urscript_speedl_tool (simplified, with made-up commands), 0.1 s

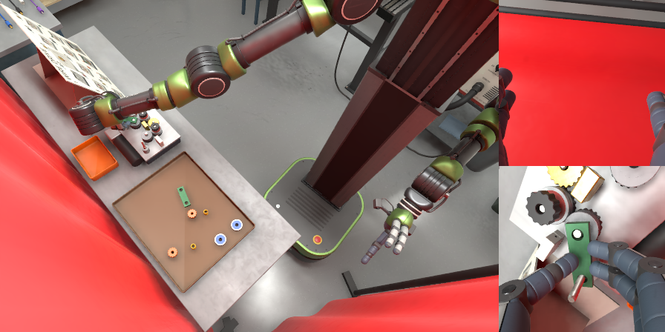R -365 917 605, 5 96 28, -9 29 -95, 9, tips 0 -12 143, 12 14 146, -12 14 146. L 384 788 141, -66 -7 -74, -5 100 -5, 126, tips 0 75 145, 12 -74 147, -12 -74 147. Base. Camera 1857, 6 90 43, 100 -7 0

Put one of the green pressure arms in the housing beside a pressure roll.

right: speedl(in_tool([0.000, 0.000, 0.000, 0.00, 0.00, 0.00]), a=5)
right: rq_move(255)
right: set_thumb([0.000, -0.063, 0.039])
right: set_index([0.000, 0.039, 0.018])
right: set_middle([0.000, 0.043, 0.016])
left: speedl(in_tool([0.000, 0.000, 0.000, 0.00, 0.00, 0.00]), a=5)
left: rq_move(0)
left: set_thumb([0.000, 0.000, 0.000])
left: set_index([0.000, 0.000, 0.000])
left: set_middle([0.000, 0.000, 0.000])
set_base([0.000, 0.000, 0.00])
